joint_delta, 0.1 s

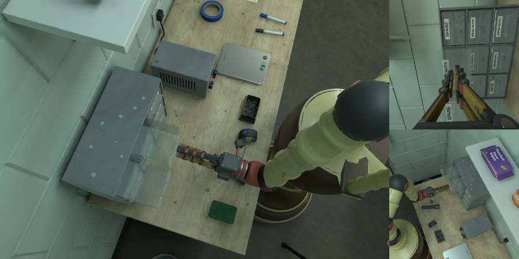R joints -49 7 59 106 -130 86 85, 533 260 251, 100 -1 0, 0 0 -100, 3. Torso joints 355. Camera 444 487 1114, 8 -33 -94, -95 -30 2

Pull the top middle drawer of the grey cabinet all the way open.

R487494505510511507505498
